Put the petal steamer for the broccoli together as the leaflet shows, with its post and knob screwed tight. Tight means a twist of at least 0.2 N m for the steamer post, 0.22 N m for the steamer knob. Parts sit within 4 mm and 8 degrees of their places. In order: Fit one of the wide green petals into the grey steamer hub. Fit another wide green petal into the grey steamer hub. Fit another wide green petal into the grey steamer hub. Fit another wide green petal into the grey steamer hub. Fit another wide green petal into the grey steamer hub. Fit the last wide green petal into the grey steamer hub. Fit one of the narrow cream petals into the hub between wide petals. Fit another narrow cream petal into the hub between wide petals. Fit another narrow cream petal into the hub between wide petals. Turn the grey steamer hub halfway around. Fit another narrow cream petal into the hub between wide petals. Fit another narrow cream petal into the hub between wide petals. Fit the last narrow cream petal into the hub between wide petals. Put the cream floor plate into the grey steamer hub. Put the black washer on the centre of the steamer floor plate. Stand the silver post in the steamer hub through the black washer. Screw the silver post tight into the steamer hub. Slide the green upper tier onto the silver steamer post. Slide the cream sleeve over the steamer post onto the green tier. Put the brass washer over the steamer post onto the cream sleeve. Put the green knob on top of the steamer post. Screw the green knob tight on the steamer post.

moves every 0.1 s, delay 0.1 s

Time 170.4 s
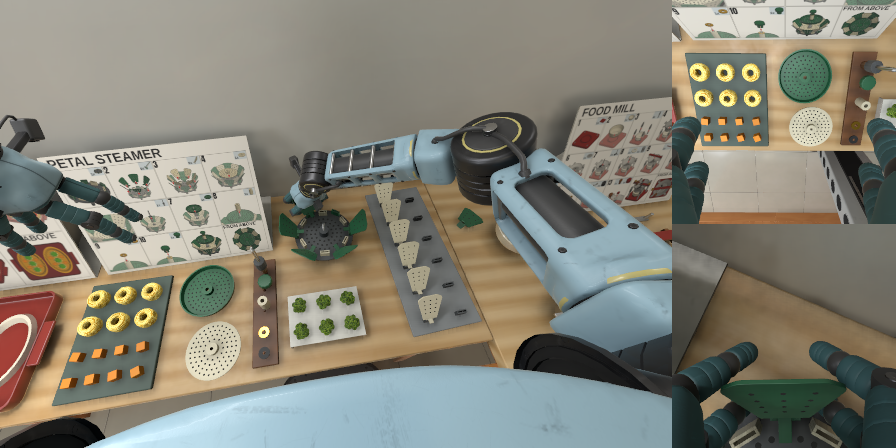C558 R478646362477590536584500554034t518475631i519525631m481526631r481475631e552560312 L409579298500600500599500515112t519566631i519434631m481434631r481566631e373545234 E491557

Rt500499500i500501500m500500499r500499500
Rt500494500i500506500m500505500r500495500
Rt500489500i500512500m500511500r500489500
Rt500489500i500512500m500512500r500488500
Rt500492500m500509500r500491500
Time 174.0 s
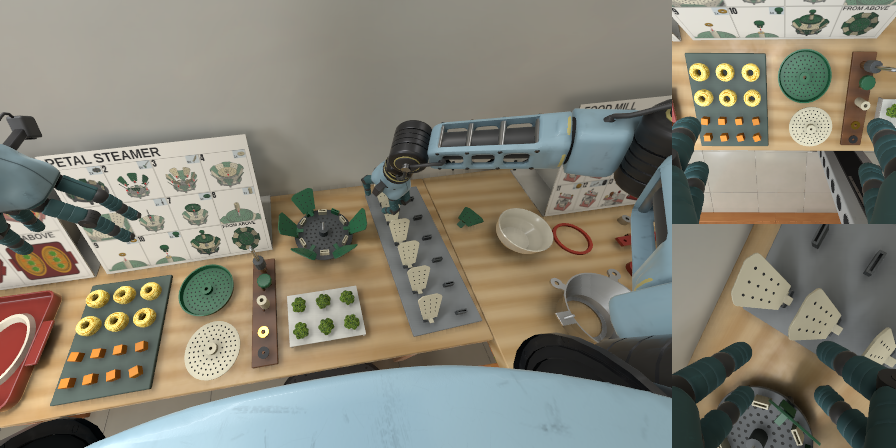C558 R531629352495596529562525425041t518472631i519529632m481529631r481471631e595548302 L409578298500600500599500515112t519566631i519434631m481434631r481566631e372545234 E491557

R531501494501523507500t500504500i500497500m500497500r500503500
R531501494501524506500t500502499i500497499m500498499r500503499
R531502494502524506500t500504500i500495500m500495500r500505500
R531502494502524506500t500505500m500495500
R530501495503523505500i500495500r500505500
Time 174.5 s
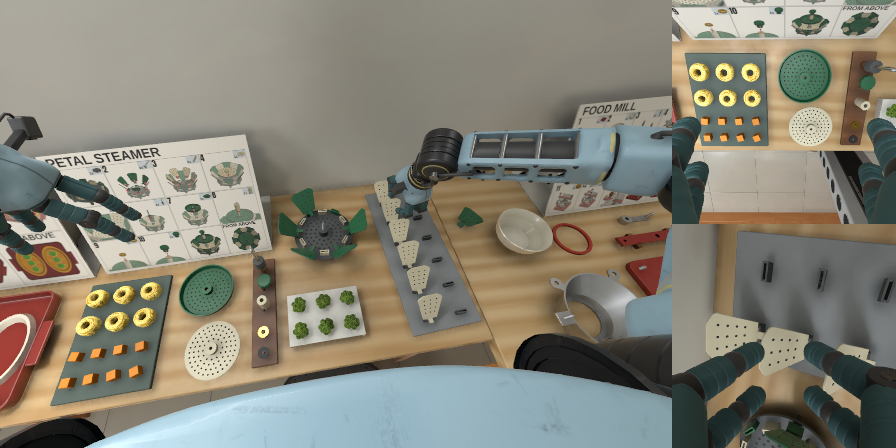C558 R543629350496595532531532410024t518480631i519520631m481521631r481479631e605549295 L409578298500600500599500515112t519566631i519434631m481434631r481566631e372545234 E491557

R530500495503523505500
R529500496503524505500m500498500
R529500496504524505500m500498500r500501500
R529500496504524505500
R530500496505524504500
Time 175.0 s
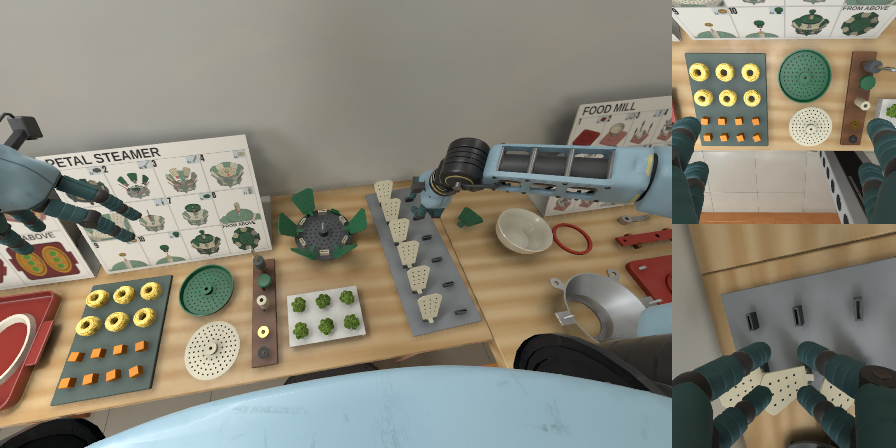C558 R555630349500593537497537407018t518483631i519517631m481517631r481483631e612550287 L409578298500600500599500515112t519566631i519434631m481434631r481566631e372545234 E491557

R530500495505524504500
R529501495506523504500
R528501496506523503500
R526501498506523503500
R526502500506524502500e504499494
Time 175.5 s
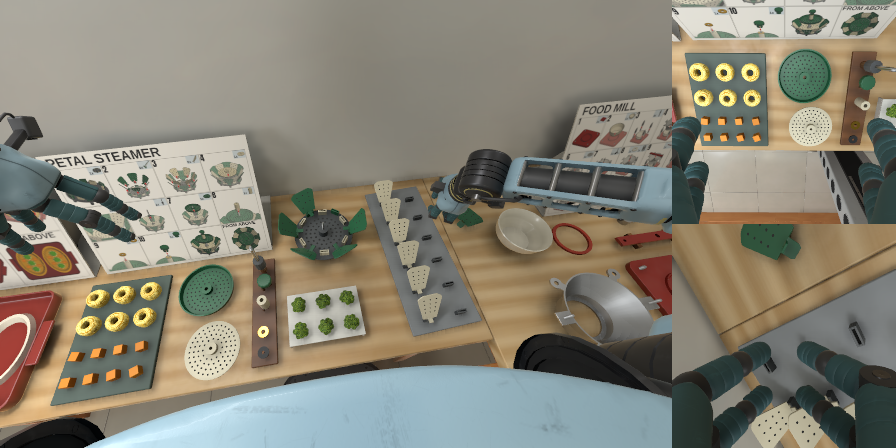C558 R567630348508590543465543416018t518483631i519517631m481517631r481483631e617552279 L409578298500600500599500515112t519566631i519434631m481434631r481566631e372545234 E491557

R527502501506524502500
R528503501506524502500
R529506501507524501500
R529514501506522501500
R527526502506519500500
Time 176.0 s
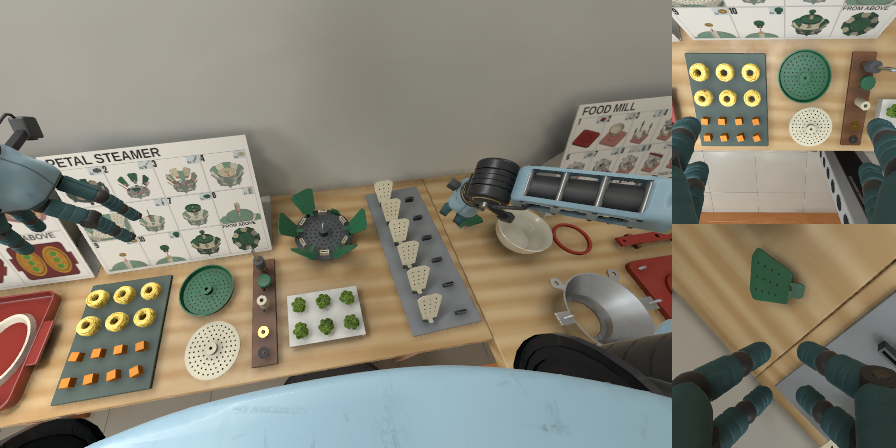C558 R579632348521587545439548437018t518483631i519517631m481517631r481483631e619552276 L409579298500600500599500515112t519566631i519434631m481434631r481566631e372545234 E491557

R521533502504514500500
R512535501503509500500
R505527500
R501516498
R500507498
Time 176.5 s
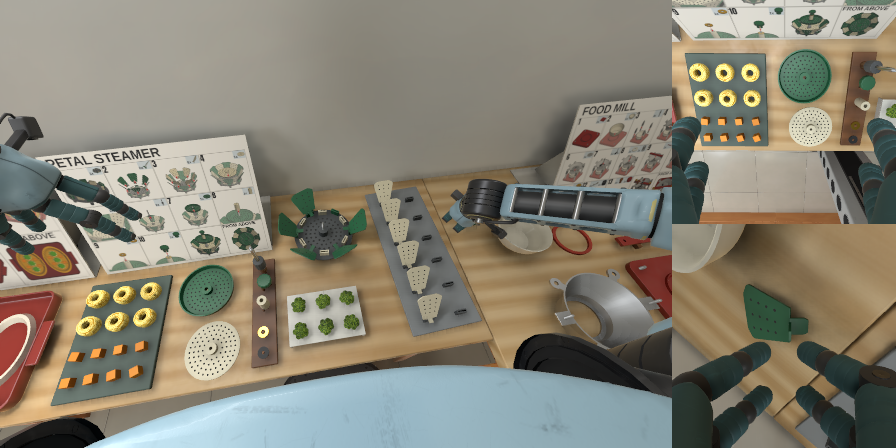C558 R587646353528585546430550449018t518483631i519517631m481517631r481483631e619558283 L411580300500600500599500516112t519566631i519434631m481434631r481566631e375546235 E491557

hold
hold
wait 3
R499499499
hold
hold
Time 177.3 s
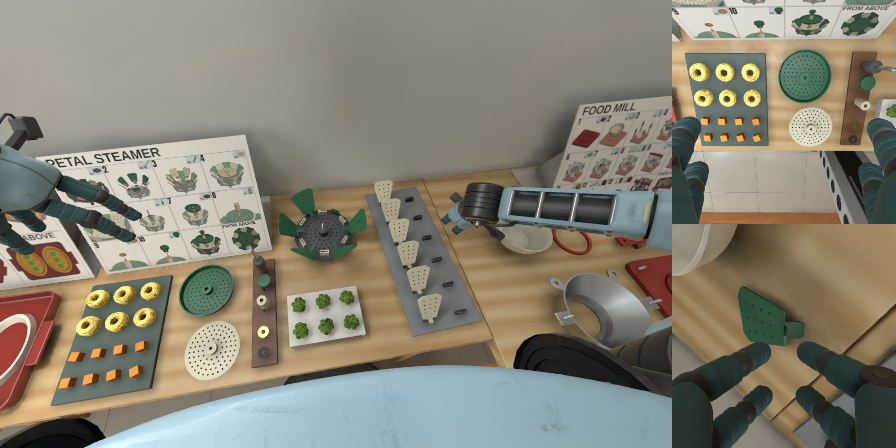C558 R585645349528584546429550450018t518483631i519517631m481517631r481483631e616556279 L409578298500600500599500515112t519566631i519434631m481434631r481566631e372545234 E491557

hold
R501501500
R501503501
R502506502
R502507504
R503509505
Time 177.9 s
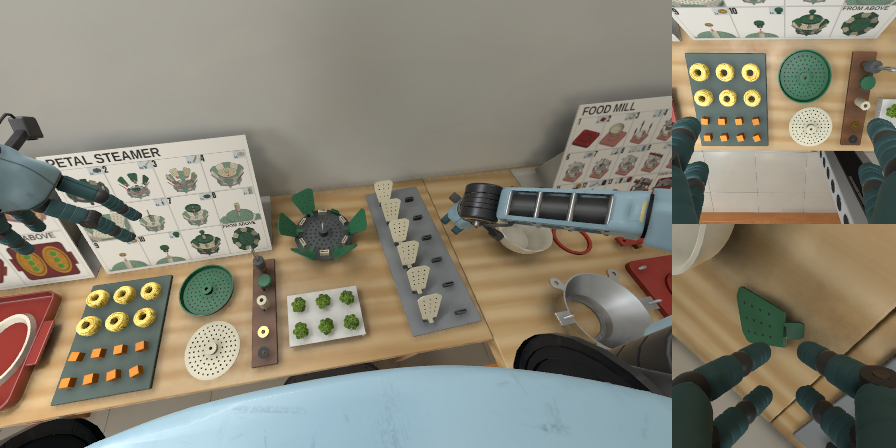C558 R586646350528584546429550450018t518483631i519517631m481517631r481483631e616557280 L409578298500600500599500515112t519566631i519434631m481434631r481566631e372545234 E491557

R503509505
R504510505
R504510504500499500500
R504509503
R504506502e497499505
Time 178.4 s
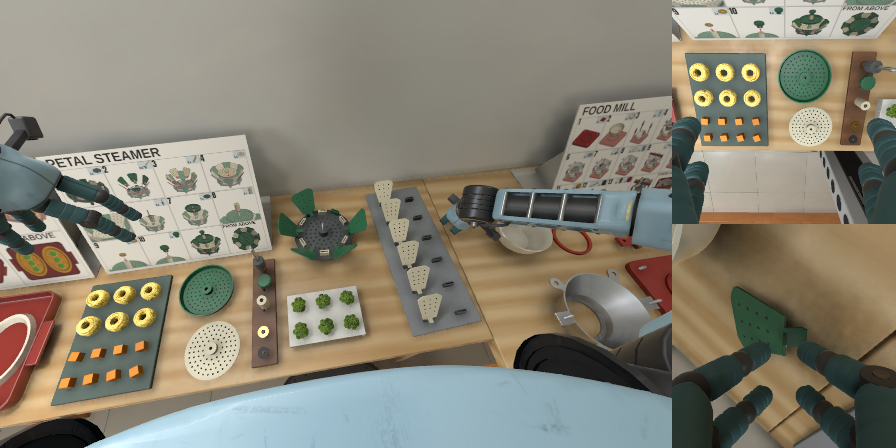C558 R587651352528585546430550450018t518483631i519517631m481517631r481483631e614558282 L409579298500600500599500515112t519566631i519434631m481434631r481566631e372545234 E491557

R503504501
hold
hold
R500499499
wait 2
R500500499t500506500i500495500m500495500r500505500
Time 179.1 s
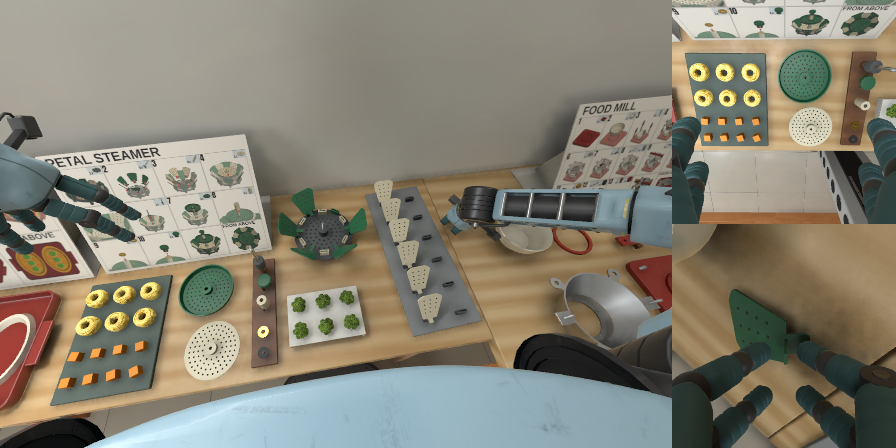C558 R588651353528585546430550449018t518483631i519517631m481517631r481483631e614558283 L409578298500600500599500515112t519566631i519434631m481434631r481566631e372545234 E491557

hold
R499500499t500506500i500495500r500505500
Rt500506500i500495500m500495500r500505500
Rt500506500i500495500m500495500r500505500
Rt500506500i500495500m500495500r500505500
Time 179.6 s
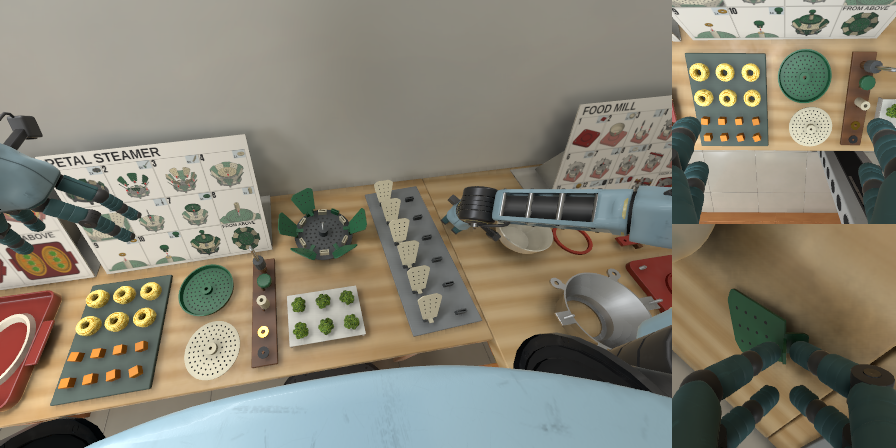C558 R588652353528585546430550449004t518491631i519511631m481511631r481489631e614558283 L409578298500600500599500515112t519566631i519434631m481434631r481566631e372545234 E491557

Ri500494500m500495500r500505500
Rt500502499i500498499m500499500r500501500
Rt500505498i500494497m500496498r500504498
hold
Rt500506498i500493497m500495498r500506498
Rr500505498
hold
R501498499
R501495499
R501492499
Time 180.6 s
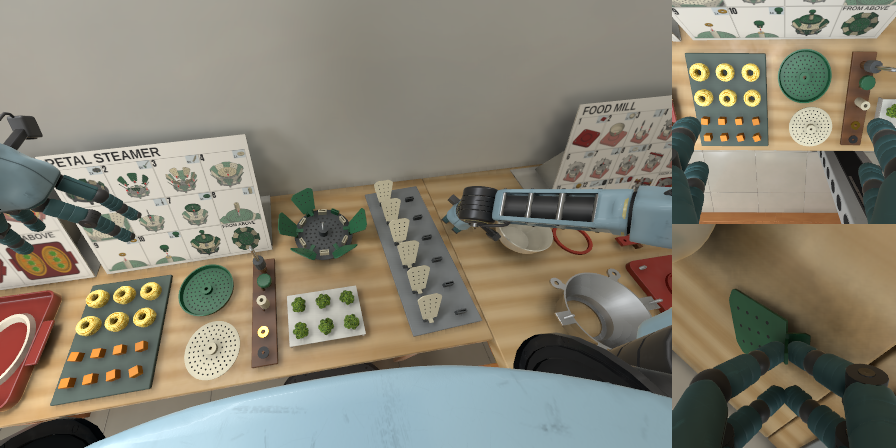C558 R588651353528585546430550449000t518495632i519509632m481507631r481494631e614558283 L409578298500600500599500515112t519566631i519434631m481434631r481566631e372545234 E491557

R500490499
R500490499
R501490499
R501490499
R500490499
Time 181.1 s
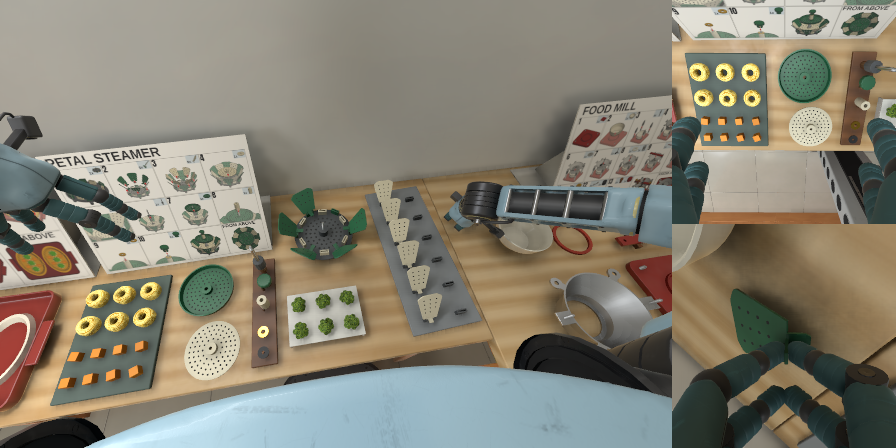C558 R588648353528585546430550449000t518495632i519509632m481507631r481494631e615557282 L409578298500600500599500515112t519566631i519434631m481434631r481566631e372545234 E491557

R499492499
hold
R500497499
hold
hold
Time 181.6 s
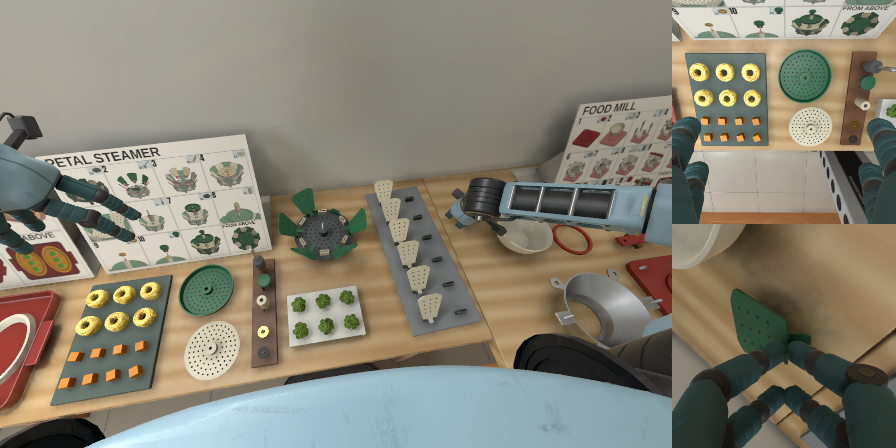C558 R588645353528585546430550449000t518495632i519509632m481507631r481494631e616556281 L409578298500600500599500515112t519566631i519434631m481434631r481566631e372545234 E491557

hold
R500496499500499500500
R500493498500497500500
R500490496500493500500
R499490494500488500500
R497492489501484500500
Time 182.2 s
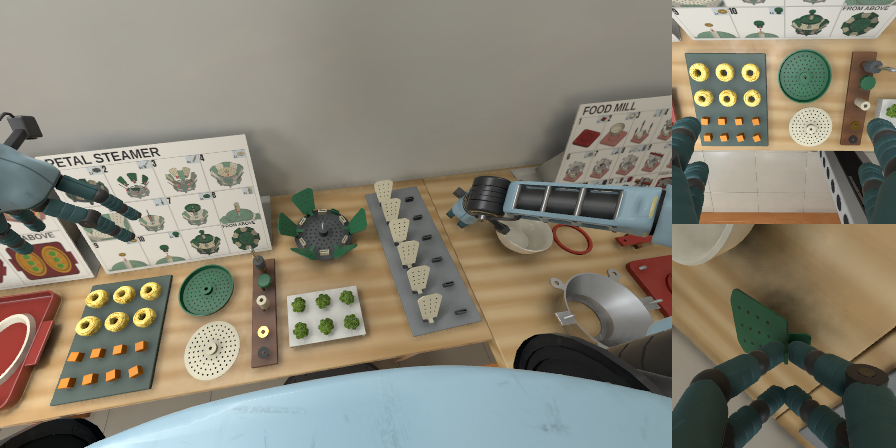C558 R588643352526585547432550446000t518495632i519509632m481507631r481494631e616555279 L409578298500600500599500515112t519566631i519434631m481434631r481566631e372545234 E491557

R495494484501481500500
R492497480501479500500
R490499479500478500500
R489500478500478500500
R489500478500478500500
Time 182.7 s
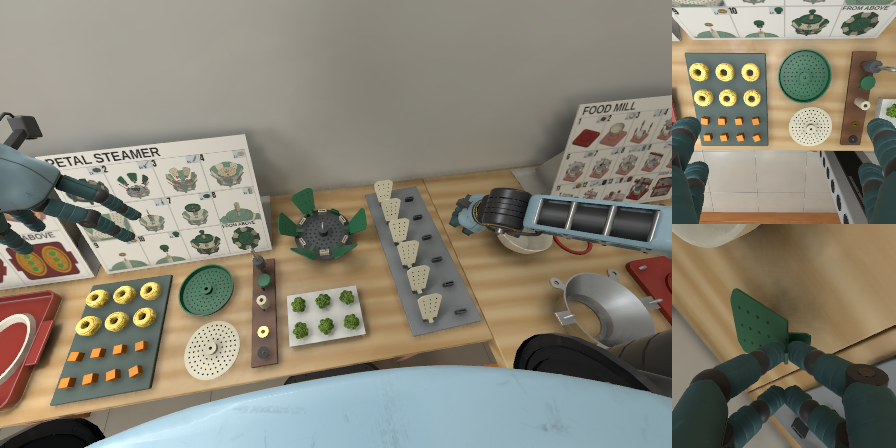C558 R586643349512584553450551430000t518495632i519509632m481507631r481494631e624556274 L411580300500600500599500516112t519566631i519434631m481434631r481566631e375546235 E491557

R488500478500478500500
R487500478501478500500
R486501479501478500500
R485501480500478500500
R484500481500477500500
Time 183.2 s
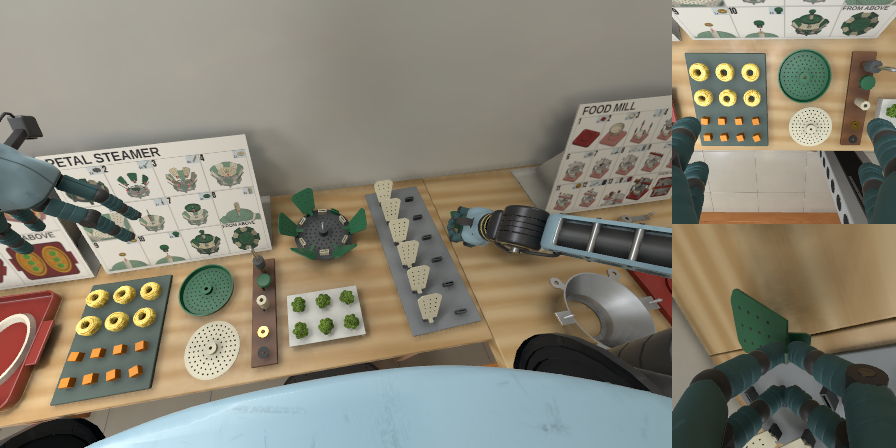C558 R579642338496584554473551418000t518495632i519509632m481507631r481494631e624554261 L409578298500600500599500515112t519566631i519434631m481434631r481566631e372545234 E491557

R483499481500477500500
R483498482500478501500
R482498483500478501500
R480499485500478501500
R477499486501479500500
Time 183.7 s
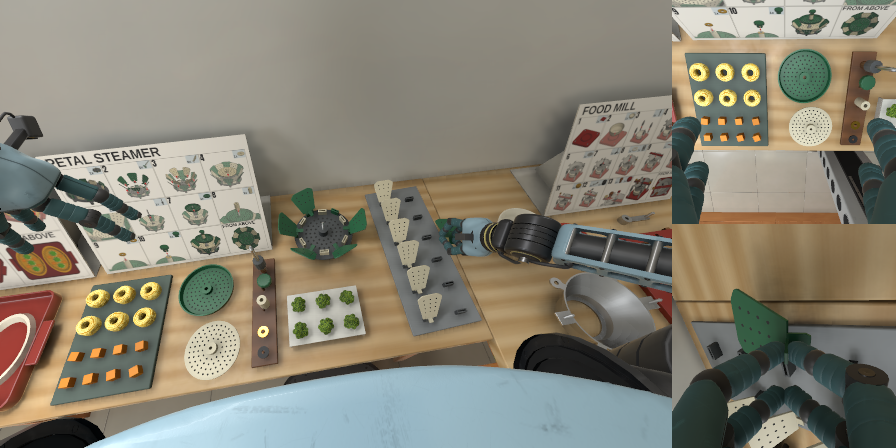C558 R571642330479584550500551414000t518495632i519509632m481507631r481494631e625553255 L409578298500600500599500515112t519566631i519434631m481434631r481566631e372545234 E491557

R476501488501484500500
R477502491500489500500
R484505494
R490507496
hold
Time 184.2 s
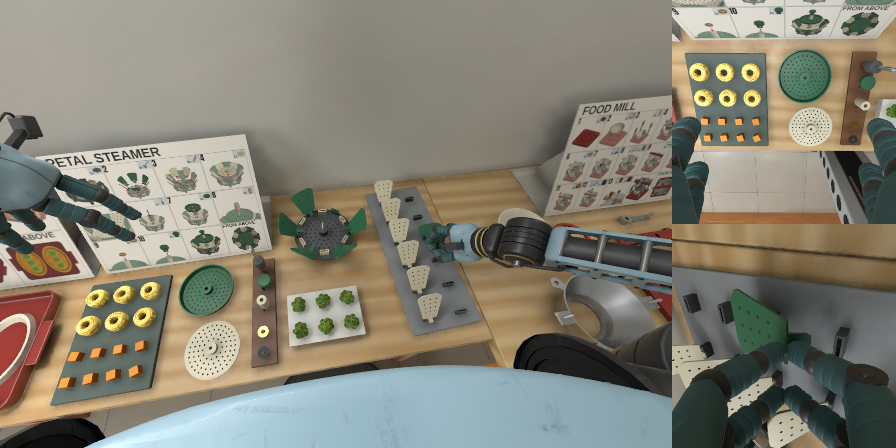C558 R563643327470584546516551416000t518495632i519509632m481507631r481494631e625553257 L409578298500600500599500515112t519566631i519434631m481434631r481566631e372545234 E491557

hold
R500501499
hold
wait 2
R501500499501500500500
R501502498
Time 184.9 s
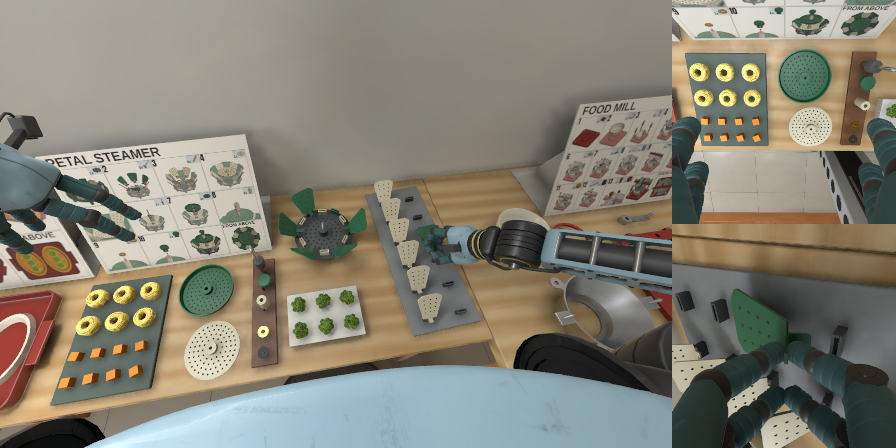C558 R562644327470584545516551416000t518495632i519509632m481507631r481494631e624554259 L409578298500600500599500515112t519566631i519434631m481434631r481566631e372545234 E491557

R502503497502500501500
R503505497503500501500
R504506497504500501500
R503507497504500501500
R502506496
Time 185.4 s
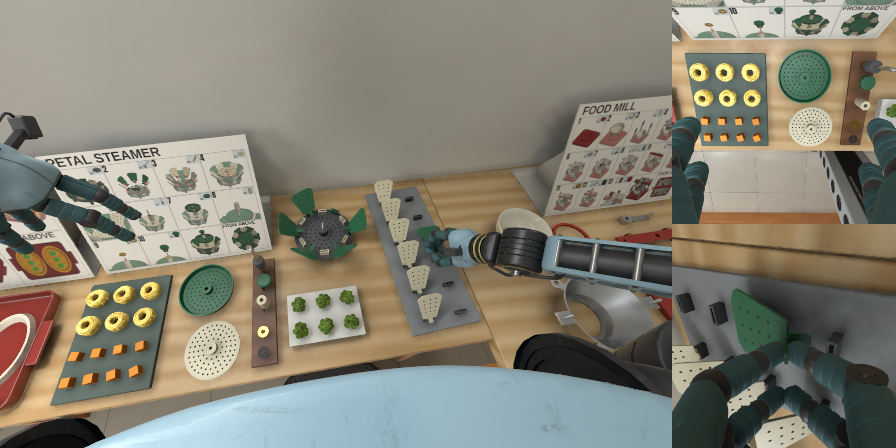C558 R563646326469582548516554418000t518495632i519509632m481507631r481494631e625554258 L409578298500600500599500515112t519566631i519434631m481434631r481566631e372545234 E491557

R500504496502500501500
hold
hold
hold
hold
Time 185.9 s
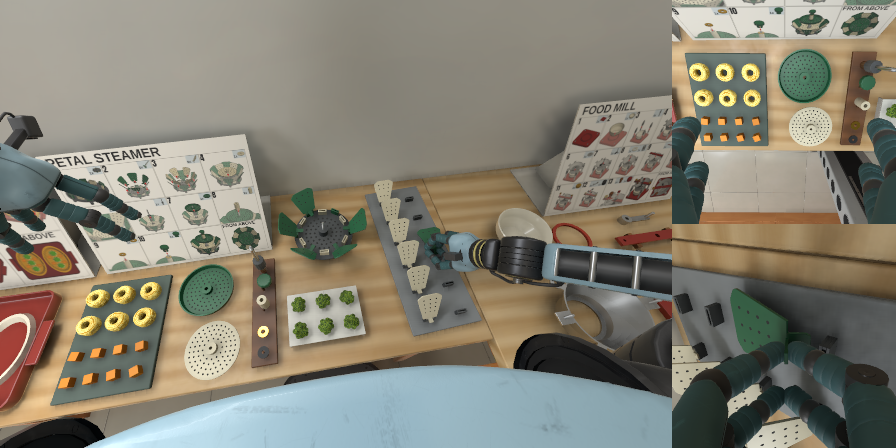C558 R563647325468581550515556419000t518495632i519509632m481507631r481494631e625554258 L409578298500600500599500515112t519566631i519434631m481434631r481566631e372545234 E491557

Rt500504498i500495498m500497498r500503498
Rt500501500i500498500m500499500r500501500
Rt500499500i500501500m500501500r500499500
Rt500496500i500503500m500503500r500497500
Ri500503500m500502500
hold
Rt500497500i500499500
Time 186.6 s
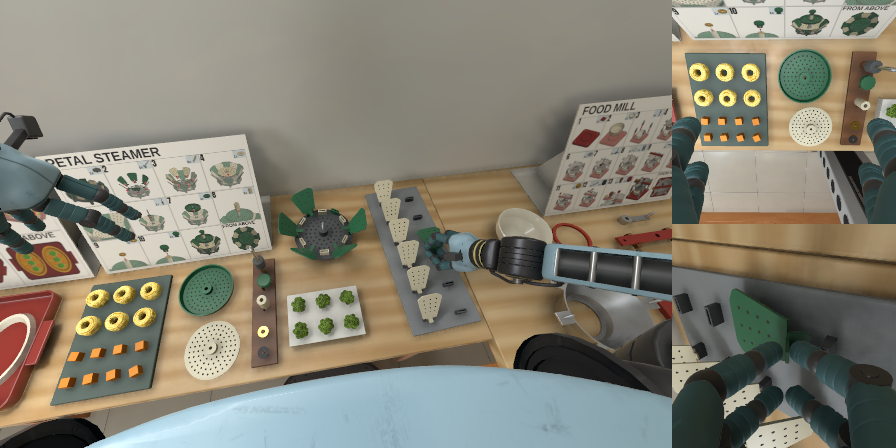C558 R563647325468581550515556419005t518491632i519512632m481509631r481491631e625554258 L409578298500600500599500515112t519566631i519434631m481434631r481566631e372545234 E491557

Rt500498499i500498499m500501500r500499500
Rt500497499i500500499m500503500r500497500
hold
hold
hold
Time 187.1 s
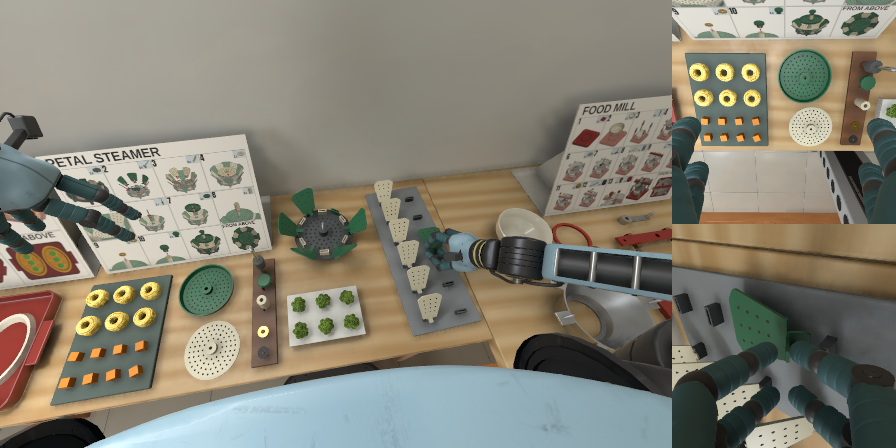C558 R563647325468581550515556419008t518488631i519512631m481511631r481489631e625554258 L409578298500600500599500515112t519566631i519434631m481434631r481566631e372545234 E491557

Rt500498500i500502500m500503500r500497500
hold
hold
hold
hold
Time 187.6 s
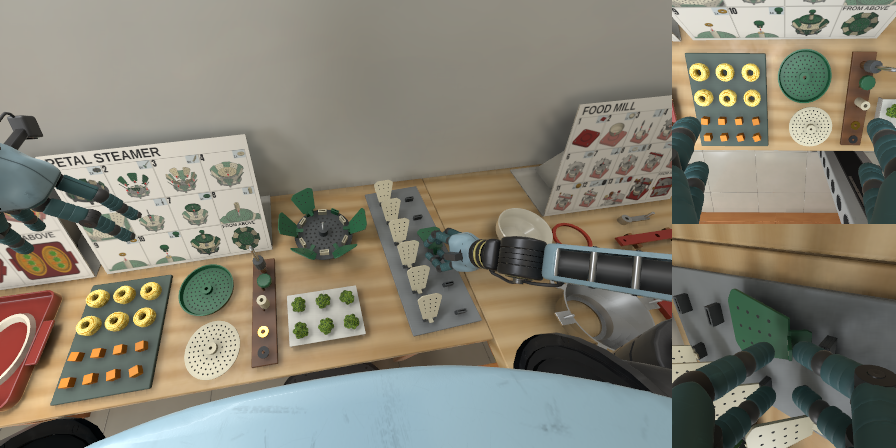C558 R563647325468581550515556419012t518486631i519514631m481514631r481486631e625554258 L409578298500600500599500515112t519566631i519434631m481434631r481566631e372545234 E491557

R500498499
R501497498
R501496497
R502495496
R502494495
R503493495
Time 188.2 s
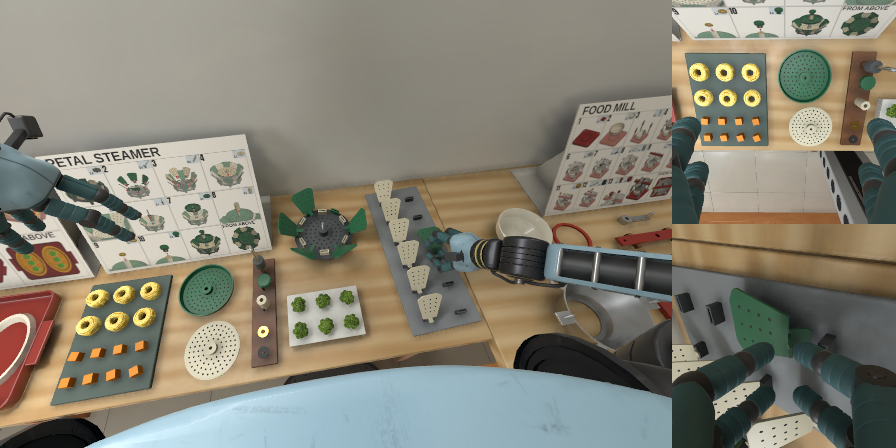C558 R563646325468581550515556419012t518486631i519514631m481514631r481485631e625554257 L409578298500600500599500515112t519566631i519434631m481434631r481566631e372545234 E491557

R504491493
R505488493
R507484492
R507479493
R507473494499504498500
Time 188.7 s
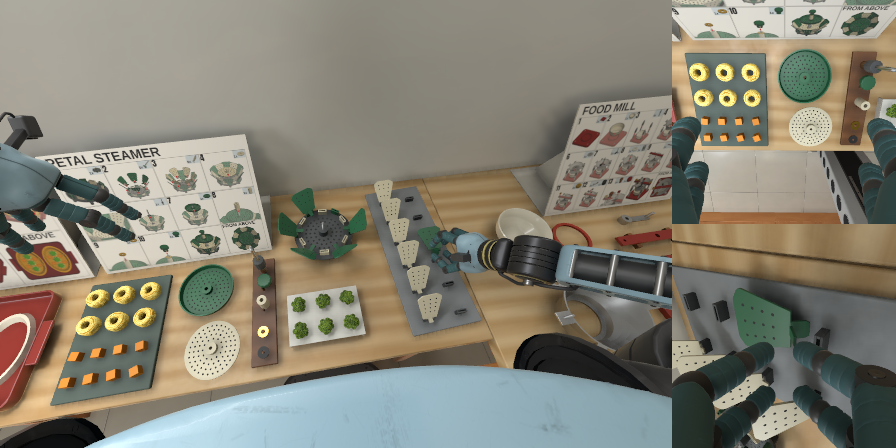C558 R565642322469581550515556419012t518486631i519514631m481514631r481485631e626552251 L409578298500600500599500515112t519566631i519434631m481434631r481566631e372545234 E491557

R507469496498509495500
R505472499496515493500
R502478502495519491500
R500486504494521491500
R499490505494522490500t500494500i500506500m500506500r500494500
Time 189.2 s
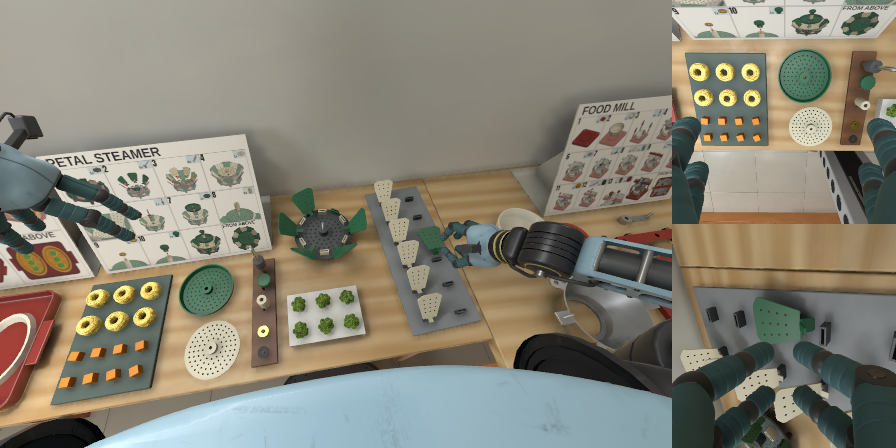C558 R568632321481584550507552415012t518486631i519514631m481514631r481485631e626549245 L409578298500600500599500515112t519566631i519434631m481434631r481566631e372545235 E491557

R499494505493522491500t500482500i500518500m500518500r500482500
R499495505493522491500t500479500i500521500m500521500r500479500
R498496505492522491500
R498496506492522491500
R497497507491522492500
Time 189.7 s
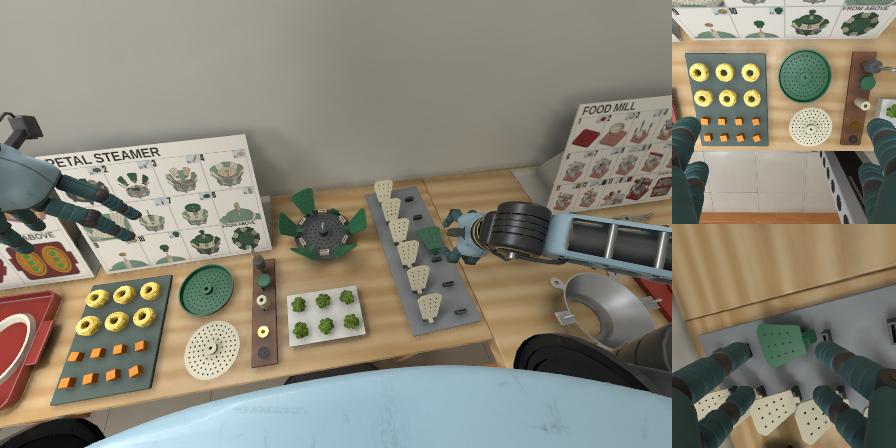C558 R568629323506590543487544411049t518467631i519532631m481532631r481468631e624552259 L409578298500600500599500515112t519566631i519434631m481434631r481566631e372545234 E491557

R498498507491522493500e482501546
R497498507490522494500
R497498506490522494500
R498497507490522494500
R498497507490521495500
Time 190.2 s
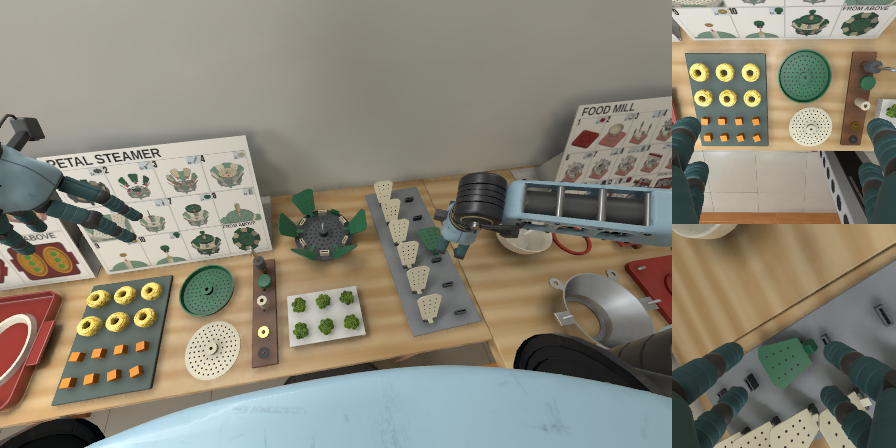C558 R568629326527593524461533414056t518464631i519536631m481536631r481464631e616554280 L409579298500600500599500515112t519566631i519434631m481434631r481566631e372545234 E491557

R498497508489521495500
R498498508489521496500
R498499508489522497500
R498499509489522498500
R498498509489522499500
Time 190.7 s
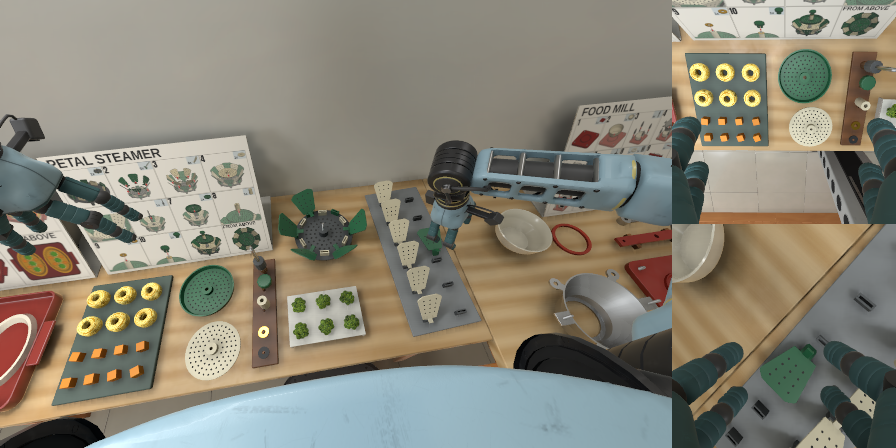C558 R568629328536593502440525424056t518464631i519536631m481536631r481464631e610555289 L409579298500600500599500515112t519566631i519434631m481434631r481566631e372545234 E491557

R499498509489521499500
R499498510489521500500
R500498510488521500500
R499498510489521501500e482502515
R500498509489521501500e483502514
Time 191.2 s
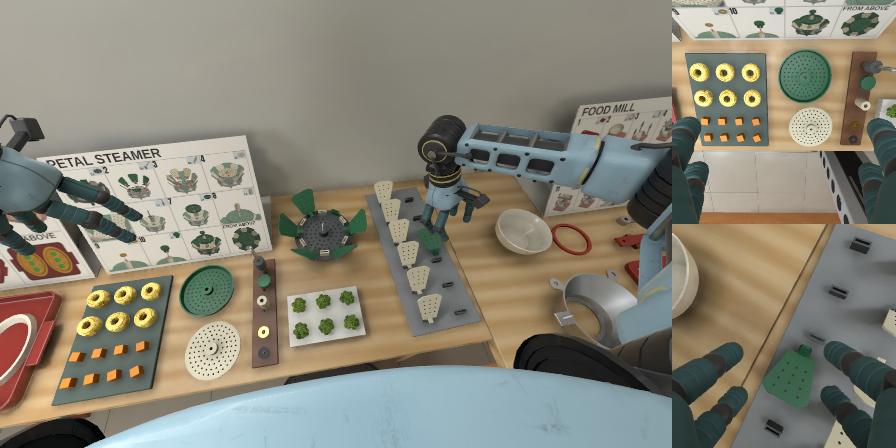C558 R567628332533591476419514442056t518464631i519536631m481536631r481464631e603557296 L409579298500600500599500515112t519566631i519434631m481434631r481566631e372545234 E491557

R500499509489521502500
R501500509489522503500
R501505509490522503500
R501513508490520503500
R501527505493514503500
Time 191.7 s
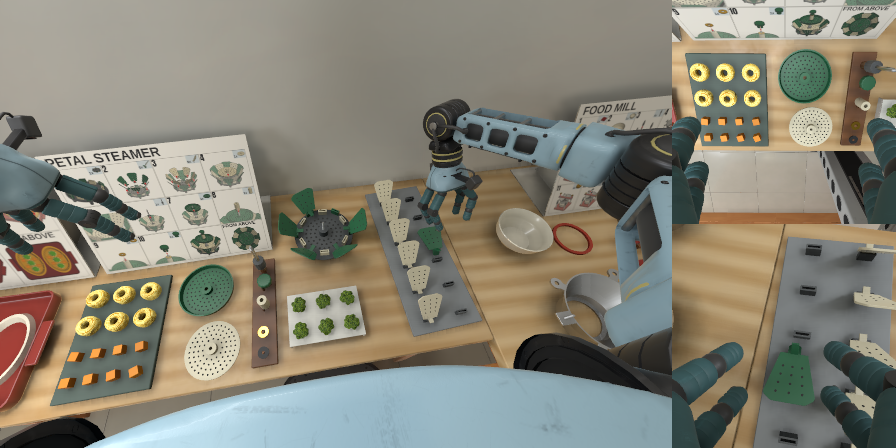C558 R567627335520586452405504468056t518464631i519536631m481536631r481464631e597558300 L409578298500600500599500515112t519566631i519434631m481434631r481566631e372545234 E491557

R500538502496508502500
R500539500
R500532499
R500520499
hold
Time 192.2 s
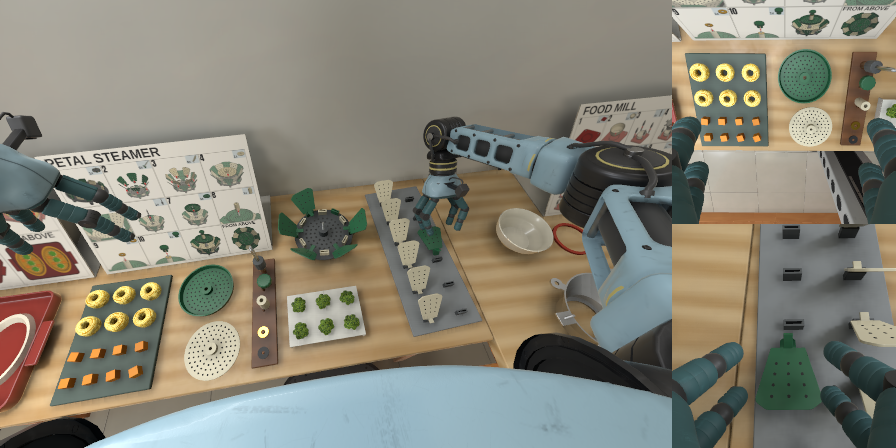C558 R566640337511582444402500481056t518464631i519536631m481536631r481464631e590565303 L409578298500600500599500515112t519566631i519434631m481434631r481566631e372545234 E491557

hold
R501500499501500500500
hold
hold
R500501497501500500500
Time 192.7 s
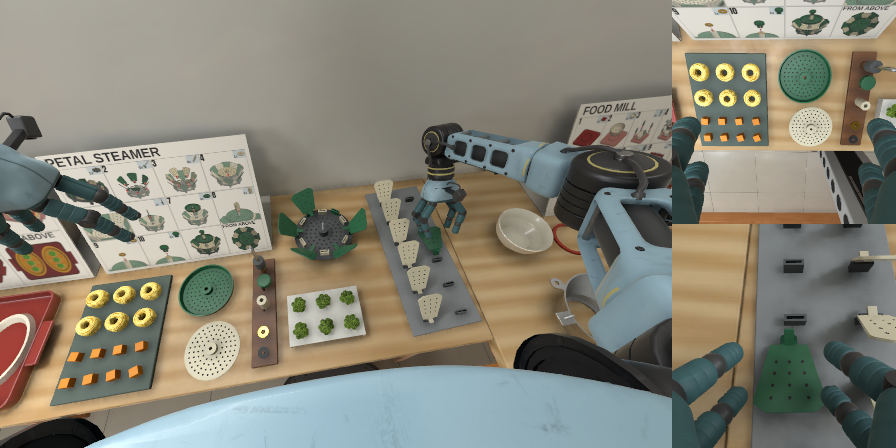C558 R566642337511583445402500481056t518464631i519536631m481536631r481464631e589566303 L409578298500600500599500515112t519566631i519434631m481434631r481566631e372545234 E491557

R499503494
R499505490502500500500
R500506487503501501500
R501508487503501501500
R501510488503501501500
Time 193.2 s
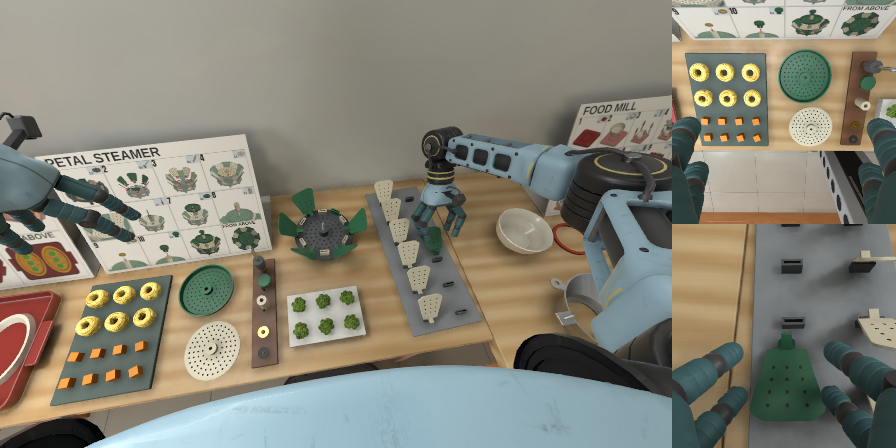C558 R566644334511584447402500481056t518464631i519536631m481536631r481464631e593566301 L409578298500600500599500515112t519566631i519434631m481434631r481566631e372545234 E491557

R501513491
R501515493
R501513495
R501510496
R500506497
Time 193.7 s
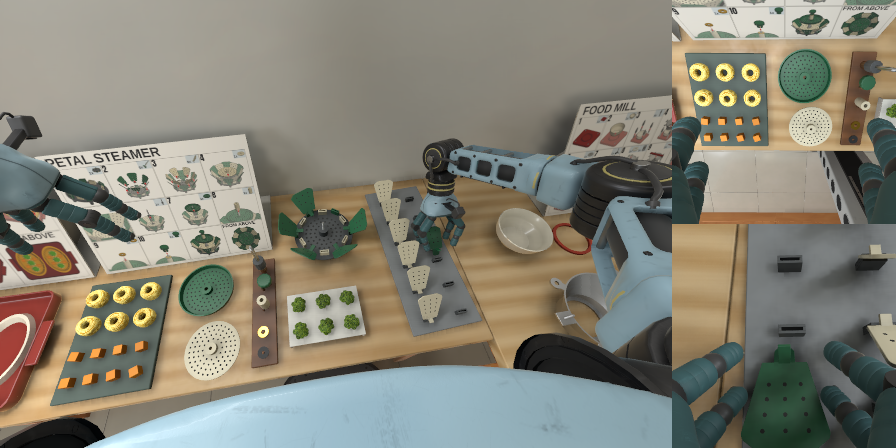C558 R566649331510585449402500482056t518464631i519536631m481536631r481464631e594567300 L409578298500600500599500515112t519566631i519434631m481434631r481566631e372545234 E491557

R500503498
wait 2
Rt500504500i500496500m500496500r500504500
Rt500501500i500498500m500498500r500502500
Rt500504500i500496500m500496500r500504500
Rt500501500i500498500m500498500r500502500
Ri500499500m500499500r500501500
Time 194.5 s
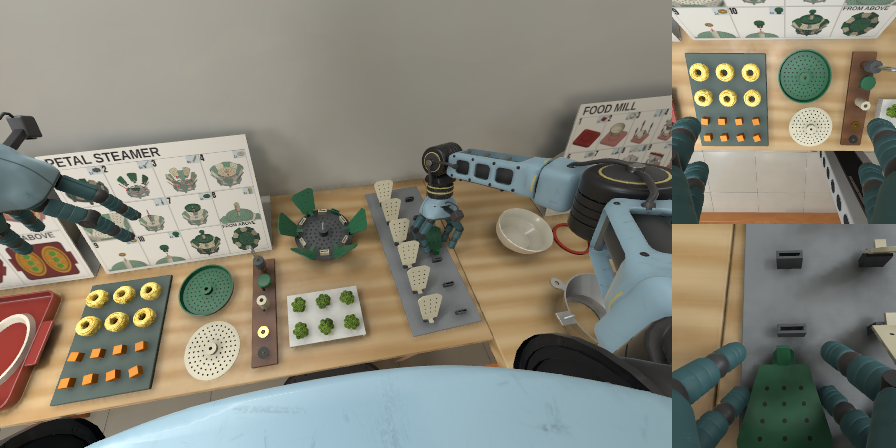C558 R566651331510585449402500482050t518467631i519533631m481533631r481467631e594568300 L409578298500600500599500515112t519566631i519434631m481434631r481566631e372545234 E491557

Rt500501500i500498500m500498500r500502500
hold
hold
Rt500501500i500500499m500499500r500501500
R501498499i500501500
hold
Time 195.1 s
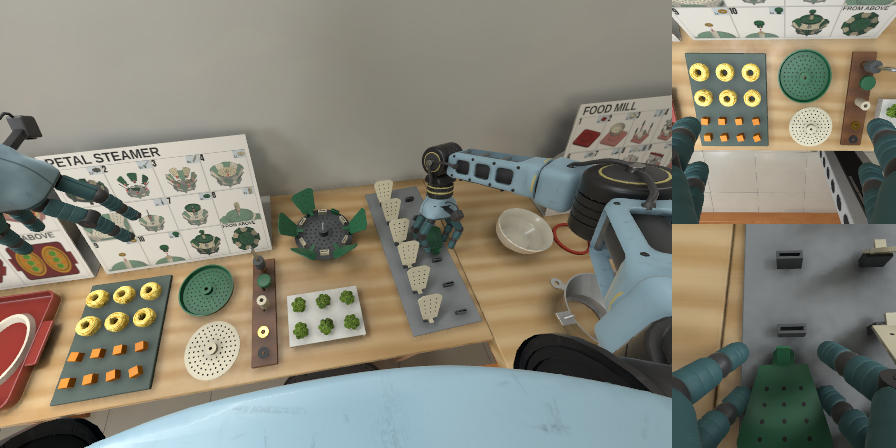C558 R566651331510585449402500482047t518468631i519531631m481532631r481468631e594568300 L409578298500600500599500515112t519566631i519434631m481434631r481566631e372545234 E491557

R500496499r500502500
R500495499m500498500
R500494499i500499500
R500495499
R500495499r500502500
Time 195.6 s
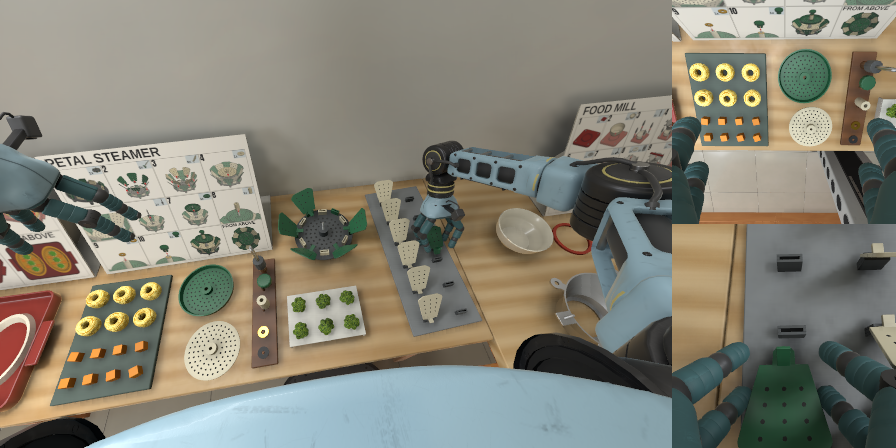C558 R566649331510585449402500482048t518468631i519532631m481532631r481468631e594567299 L409578298500600500599500515112t519566631i519434631m481434631r481566631e372545234 E491557

R500496499
Rm500498500
R500498498
hold
hold
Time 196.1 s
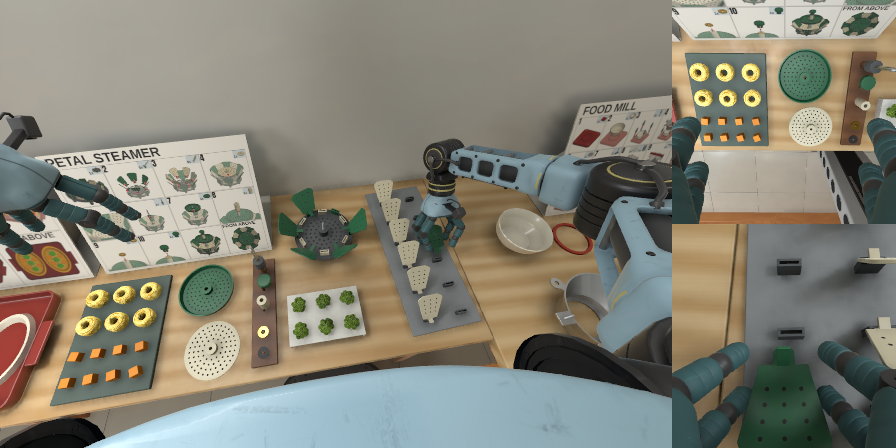C558 R566648331510585449402500482047t518468631i519531631m481532631r481468631e595567299 L409578298500600500599500515112t519566631i519434631m481434631r481566631e372545234 E491557

Rm500497500r500503500
hold
R500498500
R501496500
R501493500
R501491499501500500500
R501490498504500501500
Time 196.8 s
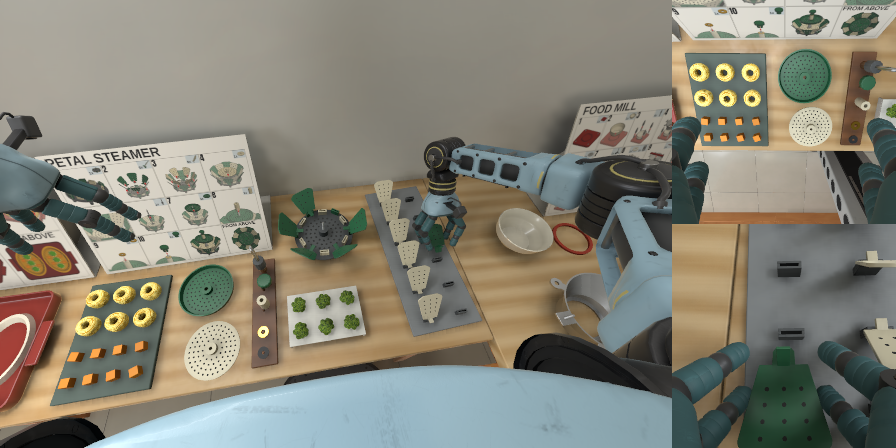C558 R566647331510585449402500482047t518468631i519531631m481532631r481468631e595566299 L409578298500600500599500515112t519566631i519434631m481434631r481566631e372545234 E491557

R502488497508500501500m500497499
R503488496512500502500
R503489496515500503500
R502492496516500504500
R502494496516500504500
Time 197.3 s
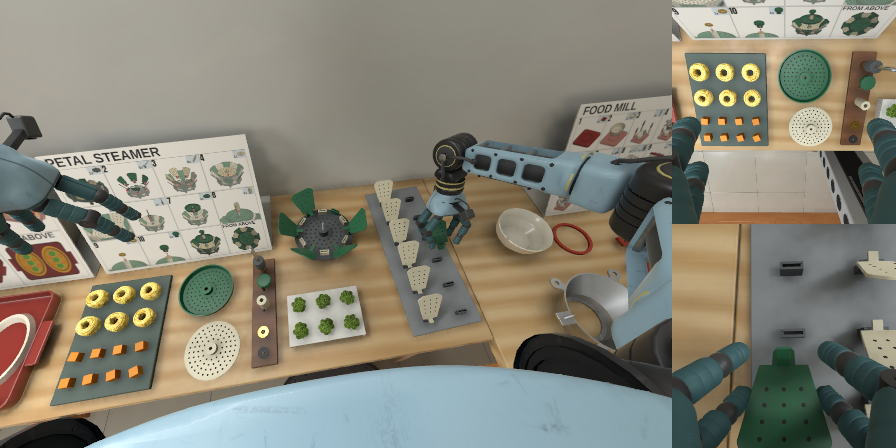C558 R567643330508592462402501481047t518468631i519531631m481531631r481468631e602562295 L409578298500600500599500515112t519566631i519434631m481434631r481566631e372545234 E491557

R502495497516500504500r500503499
R502496497516500503500
R501496497516500503500
R501496497516500503500
R501497497516500504500m500498500
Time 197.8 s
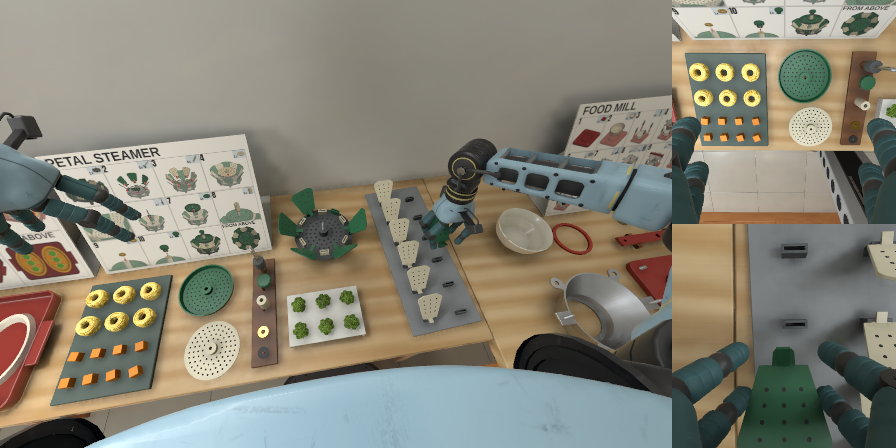C558 R567641330503599486402501481047t518468631i519531631m481531631r481468631e613559284 L409578298500600500599500515112t519566631i519434631m481434631r481566631e372545234 E491557

R502497497516500504500r500503500
R502498496516500504500
R502498496516500504500
R501499496516500504500
R501499497516500503500m500497500
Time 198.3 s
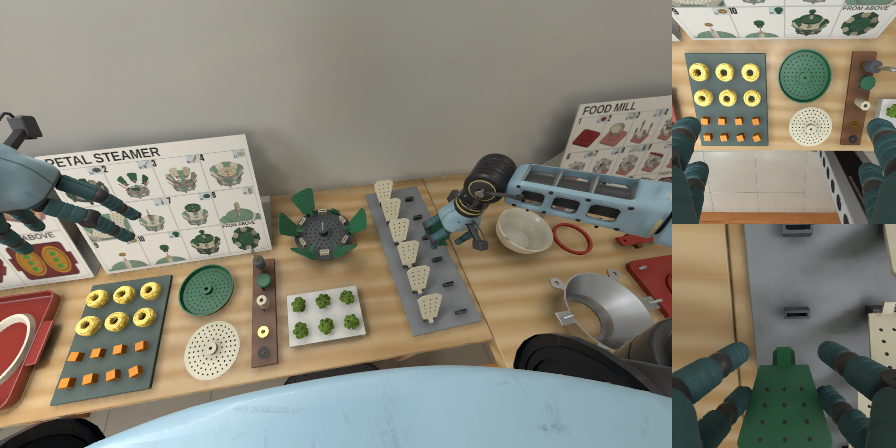C558 R568640330499600506402500481047t518468631i519531631m481532631r481469631e618557276 L409578298500600500599500515112t519566631i519434631m481434631r481566631e372545234 E491557

R501499497516500503500
R501500498514500503500
R500499498512500503500
R500500498509500502500
hold
